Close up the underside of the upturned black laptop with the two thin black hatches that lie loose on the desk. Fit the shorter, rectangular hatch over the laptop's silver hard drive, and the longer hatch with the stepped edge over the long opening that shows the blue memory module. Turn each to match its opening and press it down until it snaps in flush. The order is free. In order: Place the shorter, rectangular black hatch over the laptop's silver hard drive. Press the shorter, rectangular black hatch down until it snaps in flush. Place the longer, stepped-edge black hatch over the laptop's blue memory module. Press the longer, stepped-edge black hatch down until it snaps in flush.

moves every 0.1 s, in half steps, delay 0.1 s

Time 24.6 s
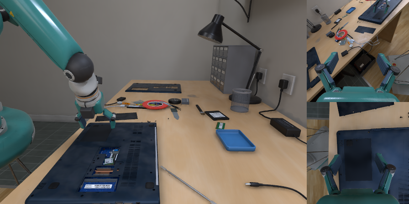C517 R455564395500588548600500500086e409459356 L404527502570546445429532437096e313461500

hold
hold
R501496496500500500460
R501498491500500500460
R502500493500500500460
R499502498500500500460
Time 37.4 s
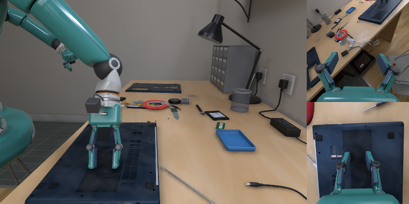C517 R472566345500589454400500499041e420466359 L404527502570546445429532437096e313461500

R497468499500500500540
R494440500500500500540
R491424503500500500540
R485418505500500500537
R479416505
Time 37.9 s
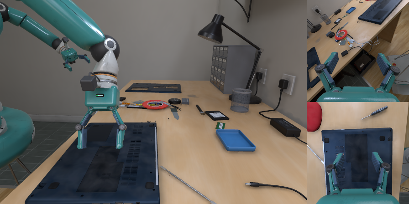C517 R470553345500589454400500499079e414461359 L404527502570546445429532437096e313461500

R475422507
R475434507
R479452505
R482468504
R488484502
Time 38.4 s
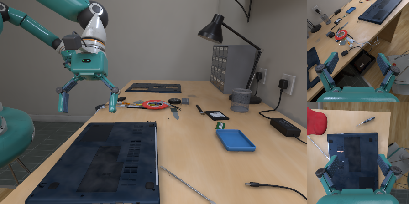C517 R464535347500589454400500499096e401454358 L404527502570546445429532437096e313461500

hold
hold
hold
hold
hold
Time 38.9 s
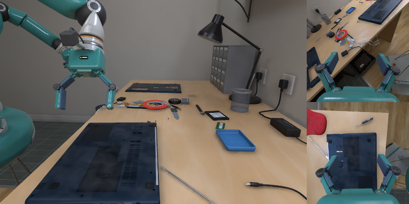C517 R463534348500589454400499499096e399454358 L404527502570546445429532437096e313461500

hold
hold
hold
hold
hold
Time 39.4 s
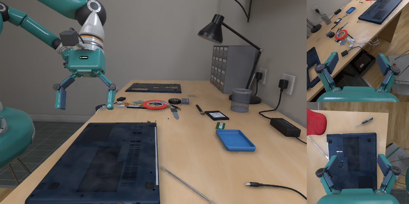C517 R463534347500589454400499499096e399454358 L404527502570546445429532437096e313461500

done
